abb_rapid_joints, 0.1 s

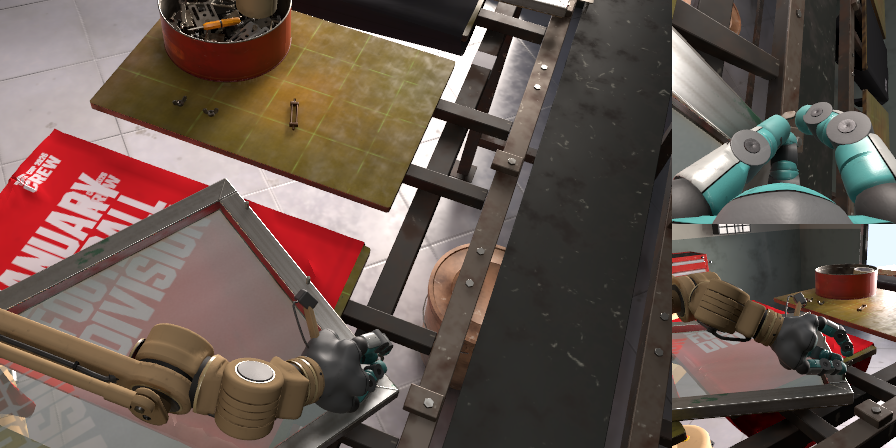R joints 41 79 96 54 58 -8, 811 -485 69, 85 16 -50, 41 -80 43, 7, tips 0 -6 117, 19 11 120, -12 7 121. Torso joints 113. Camera 542 -850 1001, 27 52 -81, 92 -39 6
MoveAbsJ [41.1,78.9,96.0,53.6,57.9,-8.4], vmax, fine, tool0;
g_MoveTo 7.4;
Set_thumb [0.0,-5.9,117.1];
Set_index [19.1,11.0,119.9];
Set_middle [-12.4,7.2,121.5];
Set_torso [113.2];

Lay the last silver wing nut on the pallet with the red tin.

MoveAbsJ [41.3,79.0,95.9,53.7,58.0,-8.5], vmax, fine, tool0;
g_MoveTo 0.0;
Set_thumb [0.0,-1.6,114.2];
Set_index [19.8,11.2,119.9];
Set_middle [-6.0,2.9,118.0];
